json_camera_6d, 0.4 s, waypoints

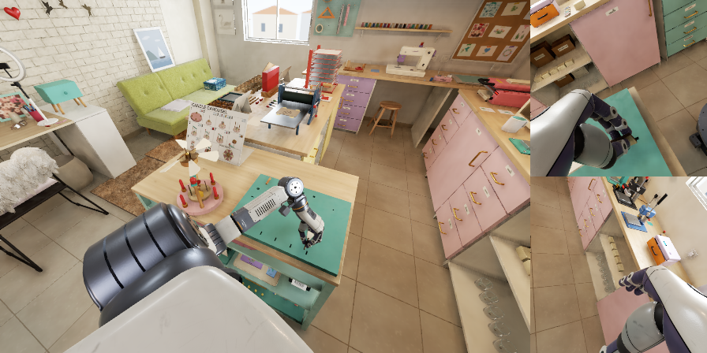R 446 151 277, 0 74 67, 93 -25 28, 96, tips 15 -12 123, 21 106 124, 4 106 125, -13 107 122, -28 104 102. L 153 240 700, -10 87 48, -90 -29 32, 0, tips 15 -39 124, 25 -52 125, 6 -53 124, -10 -41 58, -22 -40 53. Head 51 42. Camera 720, 0 -74 -67
{"right": {"position": [0.446, 0.151, 0.277], "rotation": [-0.376, -0.621, 0.687, 0.927, -0.254, 0.278], "gripper": 0.096, "thumb": [0.015, -0.012, 0.123], "index": [0.021, 0.106, 0.124], "middle": [0.004, 0.106, 0.125], "ring": [-0.013, 0.107, 0.122], "little": [-0.028, 0.104, 0.102]}, "left": {"position": [0.153, 0.240, 0.700], "rotation": [-0.419, 0.398, -0.816, -0.902, -0.285, 0.324], "gripper": 0.000, "thumb": [0.015, -0.039, 0.124], "index": [0.025, -0.052, 0.125], "middle": [0.006, -0.053, 0.124], "ring": [-0.010, -0.041, 0.058], "little": [-0.022, -0.040, 0.053]}, "head": [0.886, 0.733]}

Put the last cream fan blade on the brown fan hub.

{"right": {"position": [0.446, 0.151, 0.277], "rotation": [-0.376, -0.621, 0.688, 0.927, -0.254, 0.277], "gripper": 0.096, "thumb": [0.015, -0.012, 0.123], "index": [0.021, 0.106, 0.124], "middle": [0.004, 0.106, 0.125], "ring": [-0.013, 0.107, 0.122], "little": [-0.028, 0.104, 0.102]}, "left": {"position": [0.087, 0.167, 0.693], "rotation": [-0.232, 0.443, -0.866, -0.972, -0.148, 0.185], "gripper": 0.000, "thumb": [0.017, -0.057, 0.116], "index": [0.022, -0.042, 0.121], "middle": [0.006, -0.045, 0.120], "ring": [-0.010, -0.041, 0.057], "little": [-0.022, -0.041, 0.051]}, "head": [0.885, 0.733]}
